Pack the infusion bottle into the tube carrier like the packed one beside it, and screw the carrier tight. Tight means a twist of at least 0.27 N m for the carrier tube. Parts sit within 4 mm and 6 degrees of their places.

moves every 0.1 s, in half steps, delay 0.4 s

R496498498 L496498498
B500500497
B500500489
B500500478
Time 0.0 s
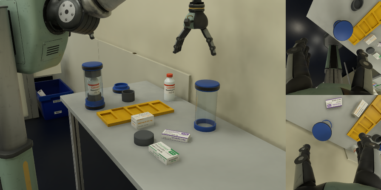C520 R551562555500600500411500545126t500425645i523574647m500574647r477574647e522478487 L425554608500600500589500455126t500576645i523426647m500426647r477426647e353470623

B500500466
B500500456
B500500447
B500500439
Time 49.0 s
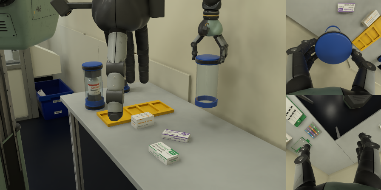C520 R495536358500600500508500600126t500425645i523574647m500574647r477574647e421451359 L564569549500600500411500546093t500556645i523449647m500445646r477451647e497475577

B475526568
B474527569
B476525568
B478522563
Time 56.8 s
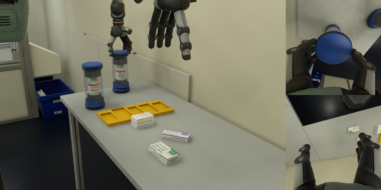C520 R518536434500600500466500594126t500425645i523574647m500574647r477574647e451451404 L467587669500600499428499431093t500556645i523450647m500445647r477452647e399486656

hold
hold
hold
hold
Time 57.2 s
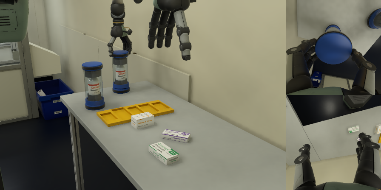C520 R518536434500600500466500594126t500425645i523574647m500574647r477574647e451451404 L467588669500600499428499431093t500556645i523450647m500445646r477452647e400486656

L496500500500520500500
L496504500500548500500
L498506499501570498500
L498508499501582498500
L498506499500588500500
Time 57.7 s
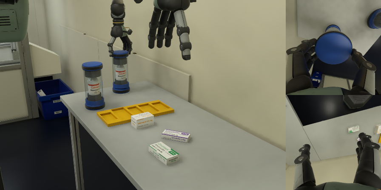C520 R518536434500600500466500594126t500425645i523574647m500574647r477574647e451451404 L467588669500600499427499432093t500556645i523450647m500445646r477452647e400486656

L498506499498590499500
L498508499498590499500
L496508498499590497500
L496506498499590497500
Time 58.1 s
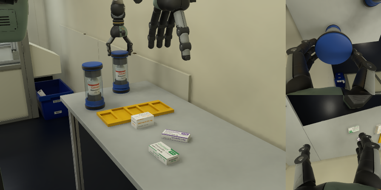C520 R518536434500600500466500594126t500425645i523574647m500574647r477574647e451451404 L467588669500600499402500479093t500556645i523450647m500445646r477452647e400485655

L496506498499590497500
L496506498499590497500
L495506497499592497500
L495508497498592499500
